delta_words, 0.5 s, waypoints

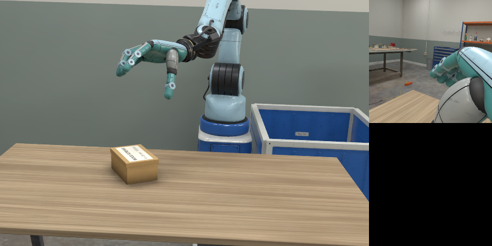R -86 239 1230, -26 67 -70, -83 -53 -20, 110, tips 18 -8 148, 25 119 149, 5 120 149, -15 120 145, -33 118 125. Camera 1202, 1 27 96, 100 -3 0

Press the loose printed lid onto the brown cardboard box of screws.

R right 3 up 5 away 7 tipnear 2 tipleft 1t500500500i500500500m500500500r500500500l500502500
